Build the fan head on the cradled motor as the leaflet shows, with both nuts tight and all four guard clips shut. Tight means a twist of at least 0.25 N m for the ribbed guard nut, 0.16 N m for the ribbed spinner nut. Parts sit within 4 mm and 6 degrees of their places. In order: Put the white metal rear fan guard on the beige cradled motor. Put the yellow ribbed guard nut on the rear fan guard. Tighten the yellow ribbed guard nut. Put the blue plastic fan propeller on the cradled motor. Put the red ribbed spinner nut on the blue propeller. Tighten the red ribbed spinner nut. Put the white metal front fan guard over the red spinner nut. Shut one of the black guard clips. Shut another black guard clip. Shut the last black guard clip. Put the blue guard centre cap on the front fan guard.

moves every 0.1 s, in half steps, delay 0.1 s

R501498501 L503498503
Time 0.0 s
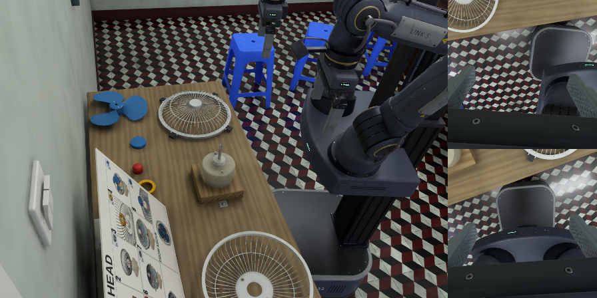C545 R545635490500600500498500600110e620588508 L568627406500600500497500600110e643586418

B505501504
R503500503 B516502515
B531505530
B545507543
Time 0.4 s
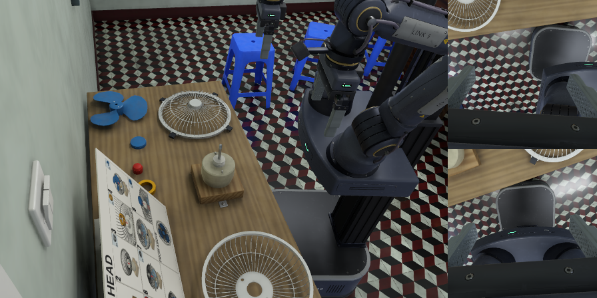C545 R537635483500600500492500600110e613588507 L566627401500600500491500600110e640586417

B554509550
B556510553
B552509550
L504498501 B544508542
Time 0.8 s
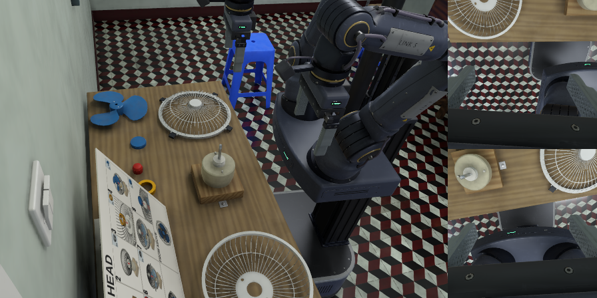C545 R518635465500600500479500598110e589588498 L557627387500600500479500598110e629586413

B532505530
B516502515
hold
hold
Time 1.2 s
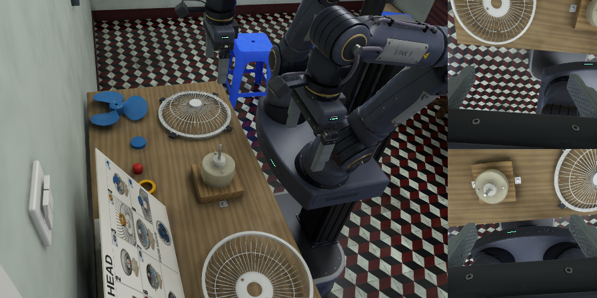C545 R512635457500600500474500596110e581588494 L555627381500600500473500596110e626586411

hold
hold
hold
hold
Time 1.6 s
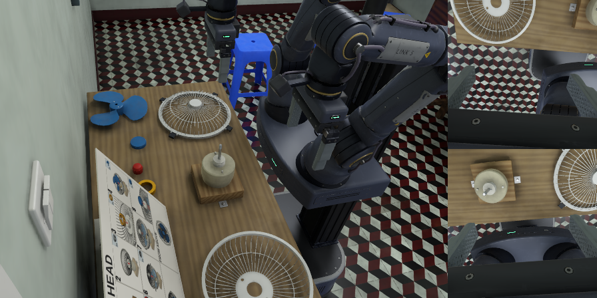C545 R512635457500600500474500597110e580588493 L555627381500600500473500596110e625586411

hold
L504506499500498500490
L504514493500496500481
L506528483500494500500
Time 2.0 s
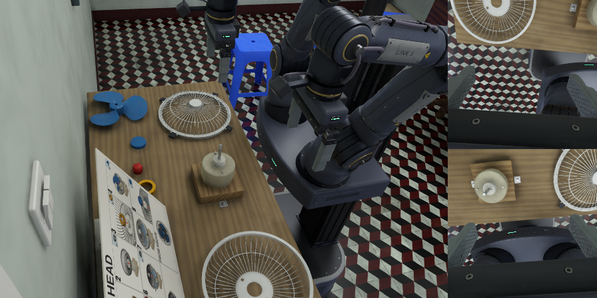C545 R512635457500600500474500597110e580588493 L555629380500600500472500596110e625586411

L507542473500490500471
L511562463500484500500
L514574458499482501476
L515580453499480501500
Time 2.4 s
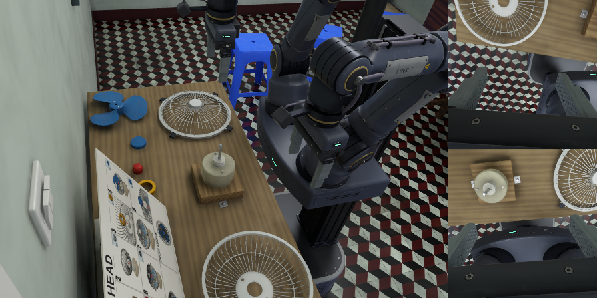C545 R512635457500600500474500597110e580588493 L557643371500600500461500592072e625586412

L515580450500480500490
L515580448499480499500
L515580450497482500491
L514582452499480501500
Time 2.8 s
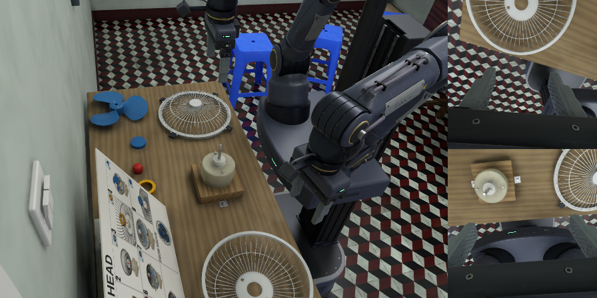C545 R512635457500600500474500597110e580588493 L560658361500600500450500586053e620585410

L511580452499480501490
L510582448500480500500
L511584446500480500493
L513584448497480500500
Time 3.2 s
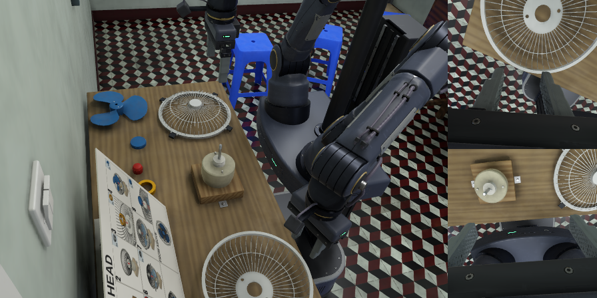C545 R512635457500600500474500597110e580588493 L563678349500600501436499577036e610586403

L515582450497482500500
L517584449499480501500
L518580448499480501500
L514564458497484500500
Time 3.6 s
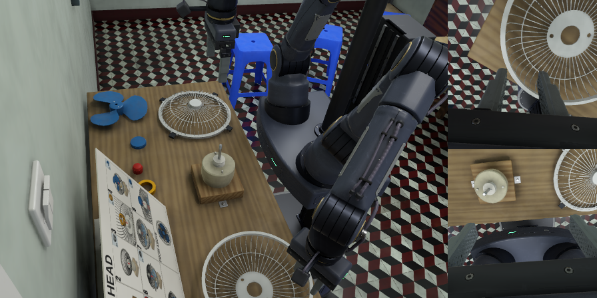C545 R512635457500600500474500597110e580588493 L566696338500600500426500567036e600589393

L511550469497488500500
L507534479499492501500
L504520487500494500500
L501508496
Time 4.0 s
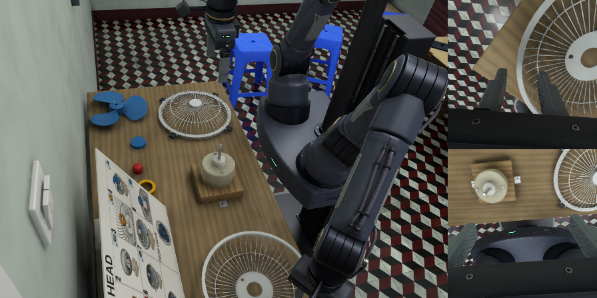C545 R512635457500600500474500597110e580588494 L567703333500600500422500563036e595593386

hold
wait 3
L500496503
L501496504
L501496504
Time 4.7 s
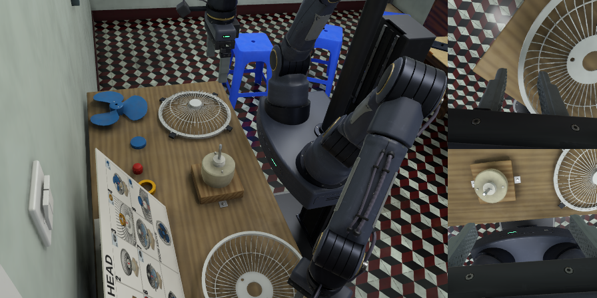C545 R512635457500600500474500597110e580588494 L567703334500600500422500563036e595593386

hold
hold
L501502501500500500497
L500510500499500501493
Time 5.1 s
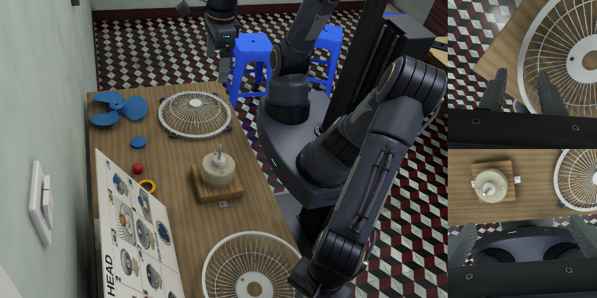C545 R512635457500600500474500597110e580588493 L567703334500600500422500563036e595593386

L500522500
L500532500500500500491
L501538499
L501538499
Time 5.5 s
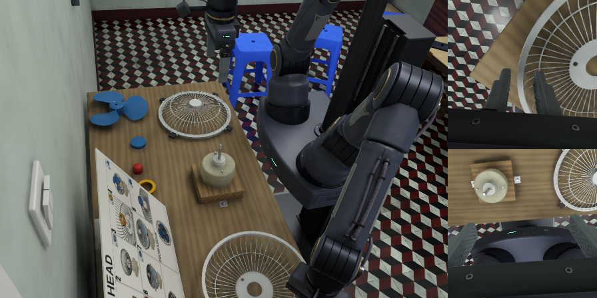C545 R512635457500600500474500597110e580588494 L567709333500600500422500563027e592595383

L501528501
L501516501
L501506501
hold
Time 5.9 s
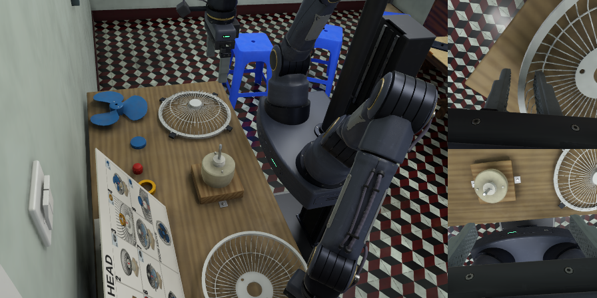C545 R512635457500600500474500597110e580588494 L567714333500600500422500563027e591597381

L500498503
L500496503500502500473
hold
L501498501
hold
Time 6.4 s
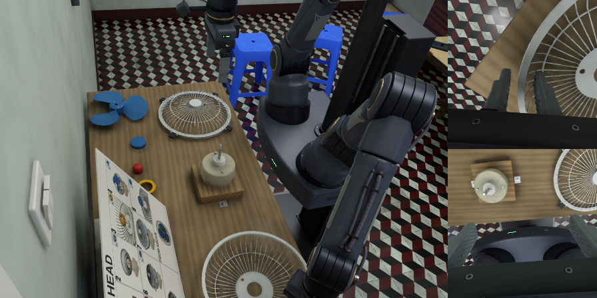C545 R512635457500600500474500597110e580588494 L567714333500600500423500564022e591597381

hold
hold
hold
hold
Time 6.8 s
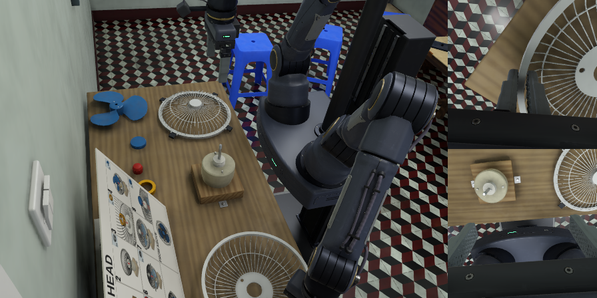C545 R512635457500600500474500597110e580588493 L567714333500600501423499564010e591597381

L501494501499498501500
L501488501
L501478501503498503500
L501468501506498506500
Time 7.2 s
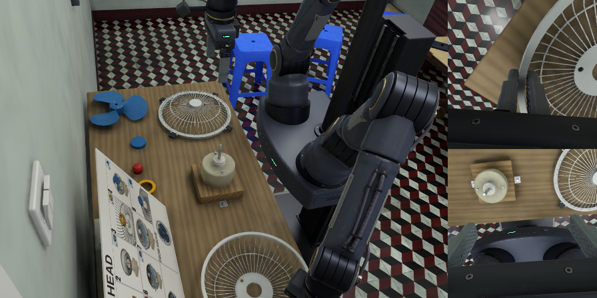C545 R512635457500600500474500597110e580588493 L566711333498600502423497563009e592597381

L501456501506500508500
L500448503507500510500
L499450504509500511500
L500460503509500511500
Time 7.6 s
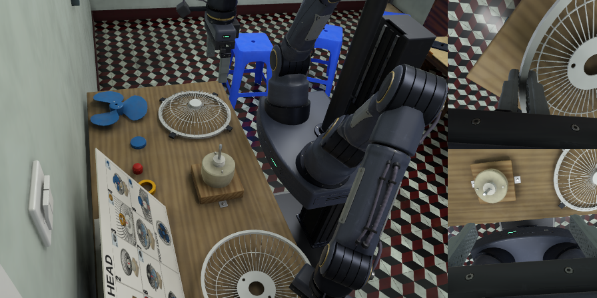C545 R512635457500600500474500597110e580588494 L566702333491599507423489563008e596594385

L500472500506500508500
L501482501
hold
L500496503501500501500
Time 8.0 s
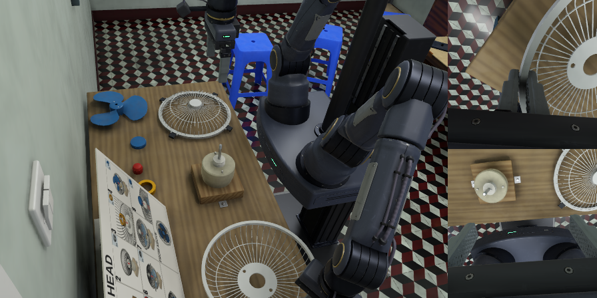C545 R512635457500600500474500597110e580588493 L566698333488599509423485563008e598593386

L500498503
hold
hold
L501490504
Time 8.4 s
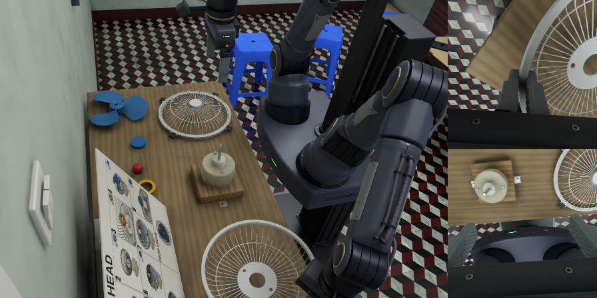C545 R512635457500600500474500597110e580588494 L566699333488599510423484562008e598593385

L501480504500502503500
L499464507500504503500
L496452510501504501500
L492436514503506503500
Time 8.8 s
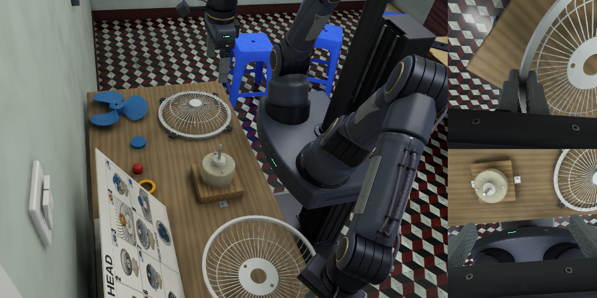C545 R512635457500600500474500597110e580588494 L566692334488599510425484564008e600591389

L489426520503508503500
L487428524503508503500
L486436528501508501500
L482444533501510501500
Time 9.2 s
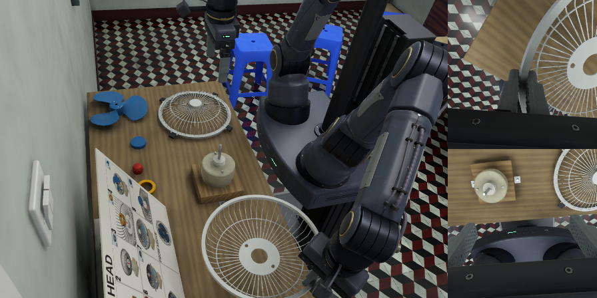C545 R512635457500600500474500597110e580588493 L563677339487598512430483569008e604588395

L479452535501510501500
L476458544500512503500
L473462552500514503500
L468466561501516501500
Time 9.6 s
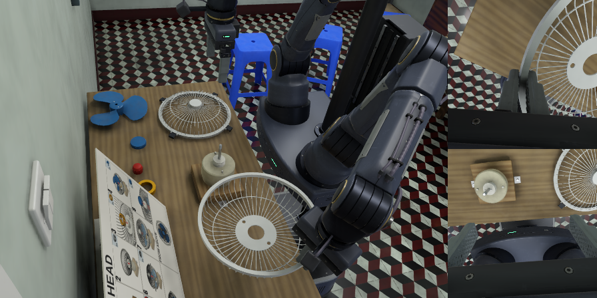C545 R512635457500600500474500597110e580588493 L558670346487598513435482574008e608586400

L465470567503516500500
L463478568501516501500
L465482567501516501500
L465486567501516501500
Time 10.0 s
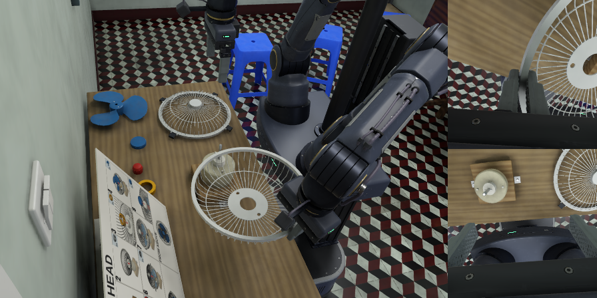C545 R512635457500600500474500597110e580588493 L549665361490598514446482582008e611585404

L465490567501514501500
L466496568501514501500
L466498571501514501500
L466498571501514501500
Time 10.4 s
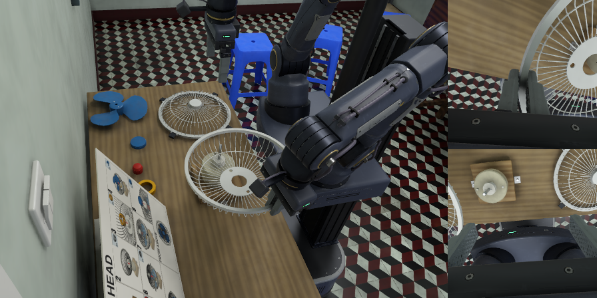C545 R512635457500600500474500597110e580588493 L542664375491598515454482587008e613585404

L465496572501516501500
L465496572503516500500
L466496571501516501500
L468498567501514501500
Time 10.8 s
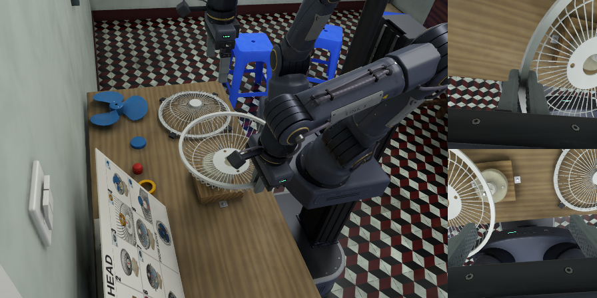C545 R512635457500600500474500597110e580588493 L535664390493598516464482592008e611586403

L469496568501514501500
L471496564503514500500
L475500557501514501500
L480508543501512501500
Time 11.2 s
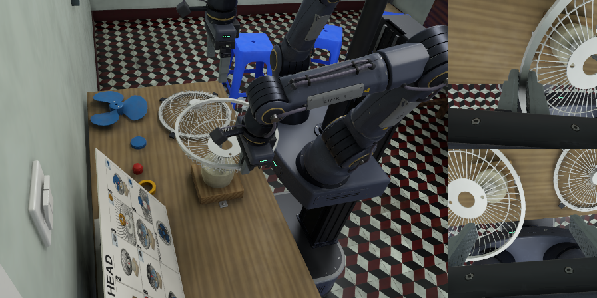C545 R512635457500600500474500597110e580588493 L529665401494598517474482595008e607586401

L486516531501508501500
L492518520
L497516514501502501500
hold
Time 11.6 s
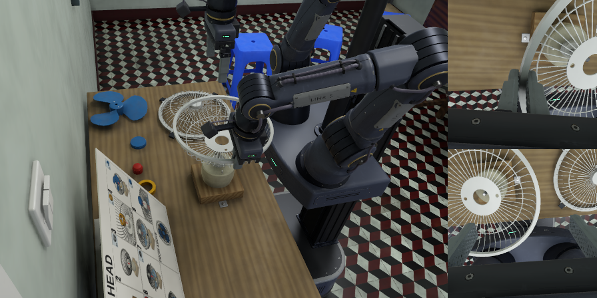C545 R512635457500600500474500597110e580588493 L527668405495598517476482595008e604586400

hold
hold
L500500500
L500506500501500499500
L500514503
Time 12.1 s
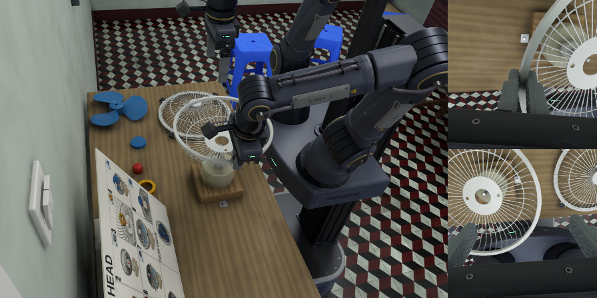C545 R512635457500600500474500597110e580588493 L527669405495598517477482595008e604586399

L500520503
L500528503
L500534500
L499538501
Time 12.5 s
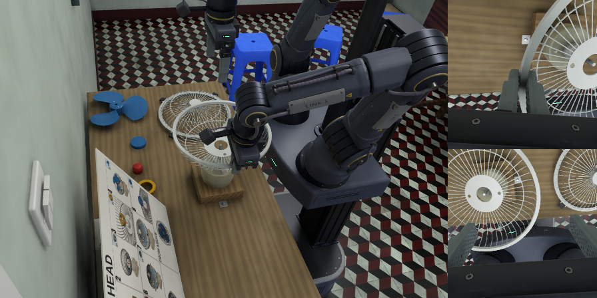C545 R512635457500600500474500597110e580588493 L526674405495598518476482595008e601587398

L499536501
L501530504503500500500
L501524504
L501516501
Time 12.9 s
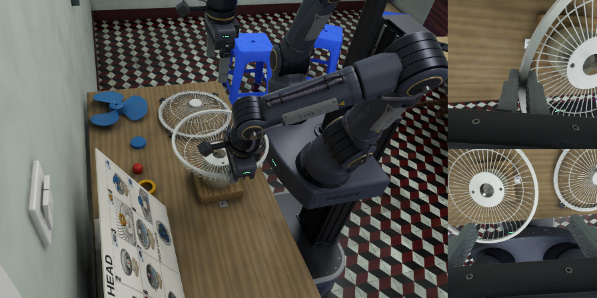C545 R512635457500600500474500597110e580588493 L526682405496598518476481595008e598588396

L501508501
L501502501
hold
L501498501501500501500
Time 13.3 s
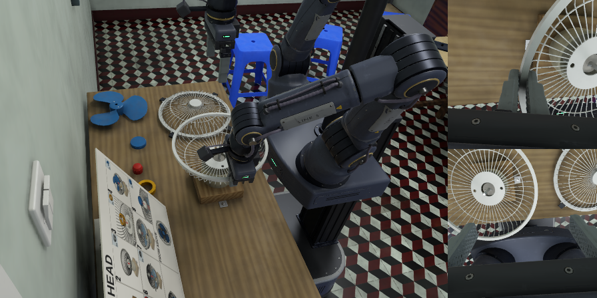C545 R512635457500600500474500597110e580588493 L526684404496598518476481595008e597588396

hold
hold
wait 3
L501500504
L501502504
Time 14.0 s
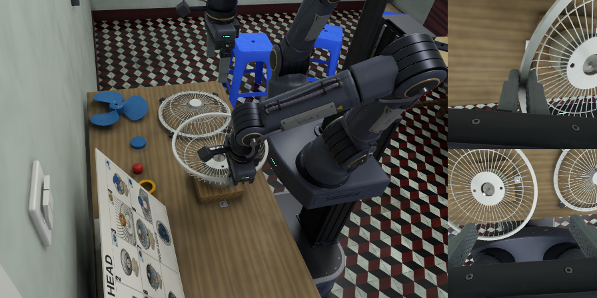C545 R512635457500600500474500597110e580588493 L526684404495598519476481595008e597588396

L501504504
L503504503
L503506503499500501500
L503508503
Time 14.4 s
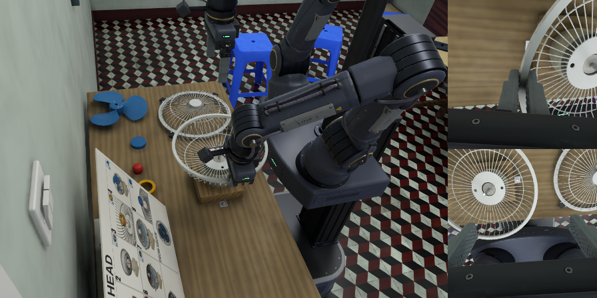C545 R512635457500600500474500597110e580588493 L526686405495598518476482595008e597588396

L501508504
L500508503
L500508503
L501508501
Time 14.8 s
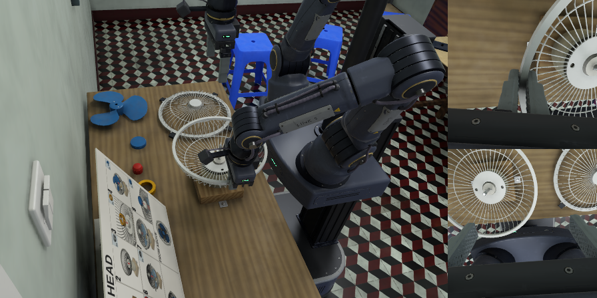C545 R512635457500600500474500597110e580588493 L526688405495598518476482595008e595588395

L503508503
L503508503
L501506501
L501504501
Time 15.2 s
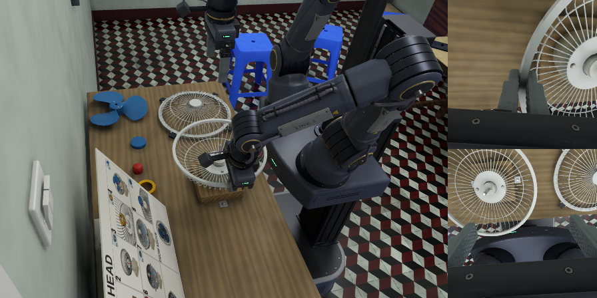C545 R512635457500600500474500597110e580588493 L526690405495598518476482595008e594588395

L500504503
hold
L501496501
hold
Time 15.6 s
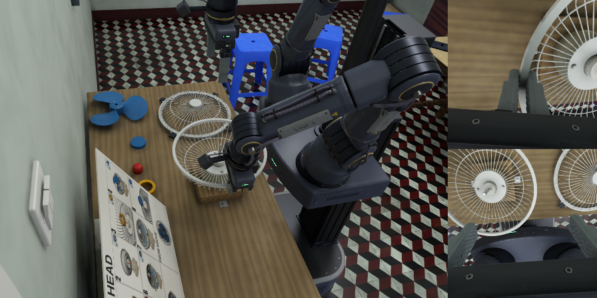C545 R512635457500600500474500597110e580588493 L526690404495598518476481595008e594589395

hold
hold
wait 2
L501500501
L501502501500500500516
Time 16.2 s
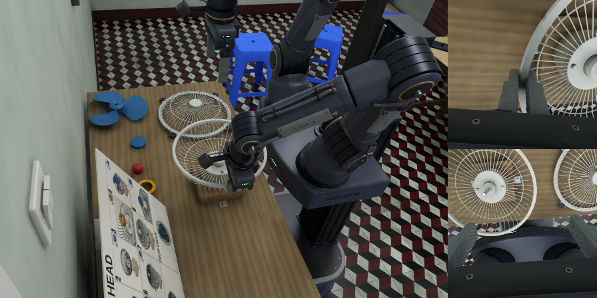C545 R512635457500600500474500597110e580588493 L526690404495598518477481595008e594589395

hold
hold
hold
hold
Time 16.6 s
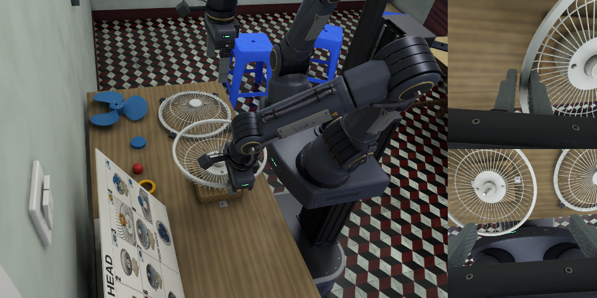C545 R512635457500600500474500597110e580588493 L526691404495598518476481595024e594589395

hold
hold
L503492503
L503482503
L504468499
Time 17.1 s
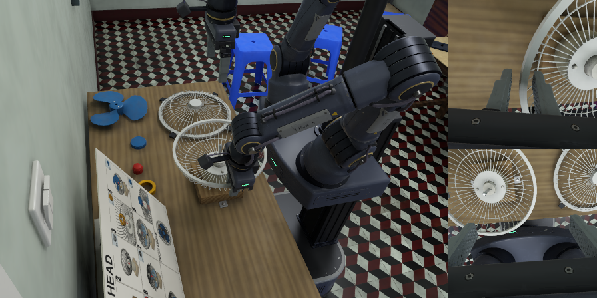C545 R512635457500600500474500597110e580588493 L526689404495598518476482595024e595588395

L504454496
L503448494
L503452494
L503464494
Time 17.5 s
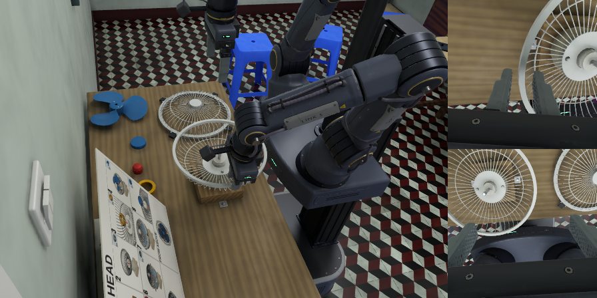C545 R512635457500600500474500597110e580588493 L527681403495598518477482595024e600587398

L503476497
hold
L501496501
hold
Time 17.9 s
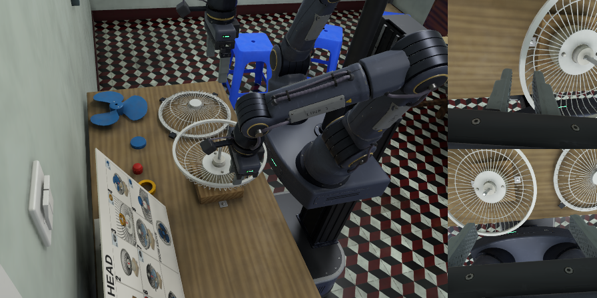C545 R512635457500600500474500597110e580588493 L527677402495598518476482595024e601587398

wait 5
L503498503
R503494506
R506486508497502503500
R507478513497504506500
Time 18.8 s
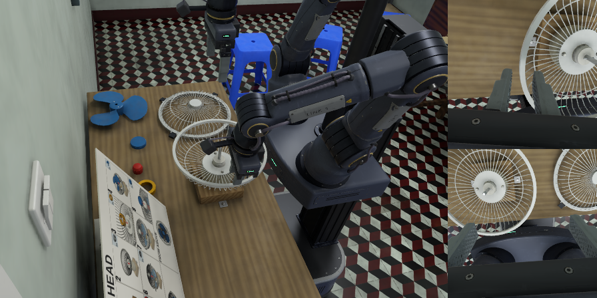C545 R512633458499600499475500597110e581587494 L527677402495598518476482595024e601587398

R510472518496506507500
R511464523494508509500
R513458530492512509500
R514452534490512510500
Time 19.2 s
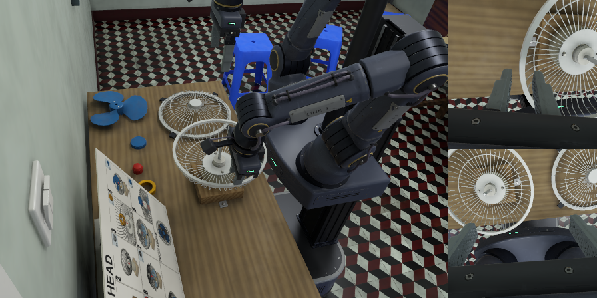C545 R514626462493600495481504598110e585586500 L527677402495598518476482595024e601587398

R516450541489514509500
R517448548489516509500
R517450554487516507500
R514452559483518506500e521492569
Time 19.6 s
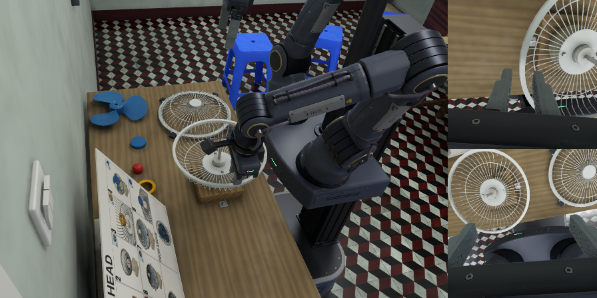C545 R517617470486598488490510599110e591584511 L527677402495598518476482595024e601587398

R513456564482518501500e516492578
R507464566483520500500e507494578
R503472568483520497500e502498578 L501500501
R499482569482520493500e493500581
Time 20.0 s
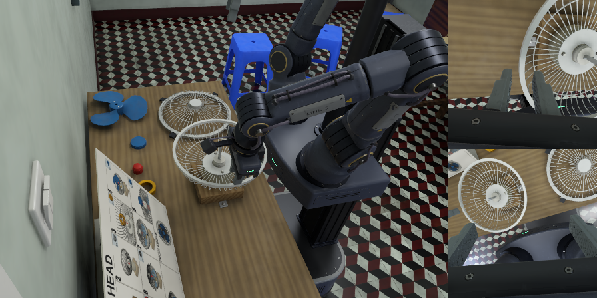C545 R519609484484596477504524597110e594583528 L527677402495598518476482595024e601587398

R492494568483520489500e483502579
R486508565486520483500e471504578
R478518557489518480500e459504572
R461528551489516480500e444506568
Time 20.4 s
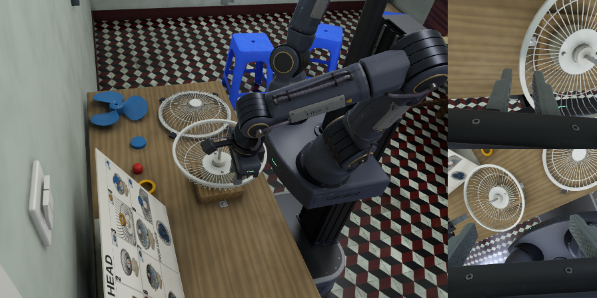C545 R515610497490594468521533592110e588583544 L527677402495598518476482595024e601587398

R429538548489508483500e420508564
R394546547487498490500
R371554539490490499500
R366566533492488503500e383520524
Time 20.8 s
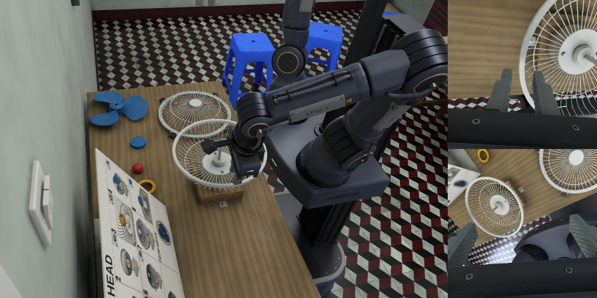C545 R495619506497592460524539589110e568586554 L527677402495598518476482595024e601587398

R370576526496488504500
R377588519503486506500e391526493 L503498500
R383600516507486507500
R395608509510484507500e402532474
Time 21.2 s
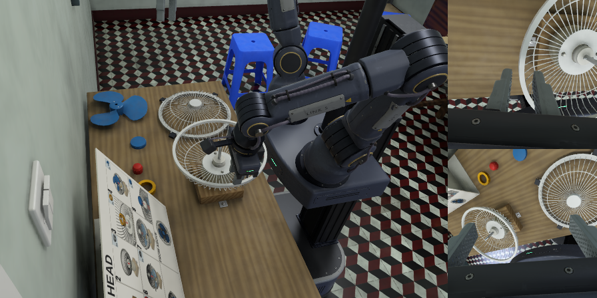C545 R466641511500592461513538591110e544591555 L527677402495598518476482595024e602587398

R407610509514484506500
R418608503517482506500e415536461
R426608503520482506500e422536454
R438600500520482506500
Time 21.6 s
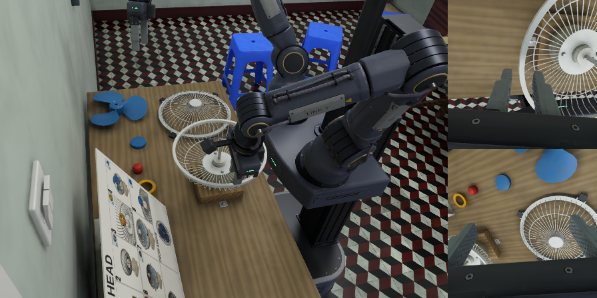C545 R451661512502596471501529596110e526599547 L527677402495598518476482595024e602587398

R446594500521480507500e440538452
R455584500520480506500
R462574499520480506500e456532451
R467568499520482506500
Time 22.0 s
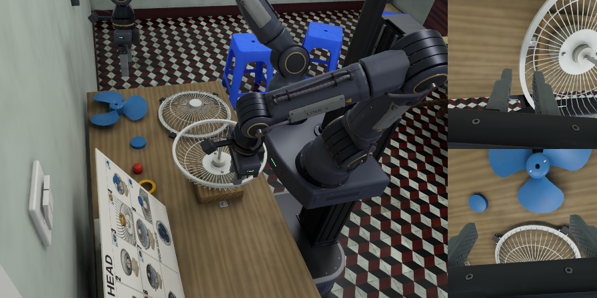C545 R440680512502599486487514598110e514607538 L527677402495598518476482595024e602587398

R475554497517484506500e472526458
R480546500514486503500
R483534500511488503500
R489526500508490503500e484514476
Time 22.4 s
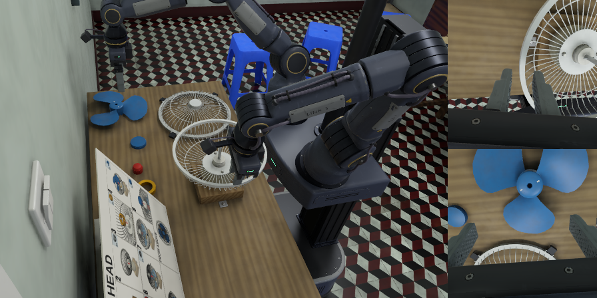C545 R435691511501600498475502597110e509613531 L527677402495598518476482595024e602587398

R494516500507494501500
R499506499504496501500
R500502500
hold
